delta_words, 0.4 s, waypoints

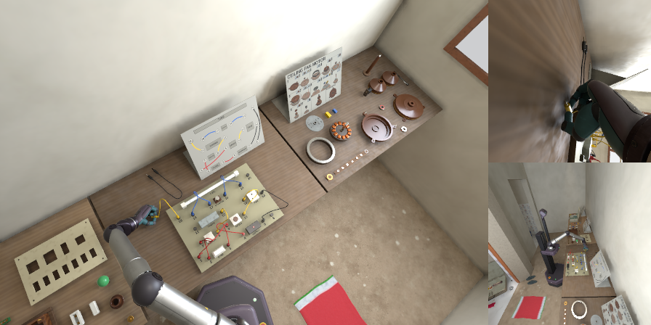R -303 1321 275, 67 74 -1, 1 0 100, 3, tips 17 31 106, 19 54 108, 6 44 69, -10 40 61, -21 40 56. Base. Camera 1323, 8 91 40, 100 -9 0

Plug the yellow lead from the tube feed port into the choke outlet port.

R left 10 up 3 near 10 tipaway 0 close 3t500501499i500497498m500501496r500500498l500501497 B500500500
